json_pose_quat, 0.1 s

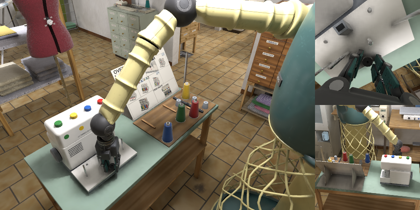R 755 236 52, 0 0 -100, -96 -29 0, 33. Camera 402 705 794, 24 -76 -61, -95 -30 0
{"arm": {"position": [0.755, 0.236, 0.052], "rotation": [0.001, 0.802, -0.597, -0.002], "gripper": 0.033}}

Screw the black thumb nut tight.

{"arm": {"position": [0.755, 0.235, 0.052], "rotation": [0.001, 0.916, -0.402, -0.002]}}
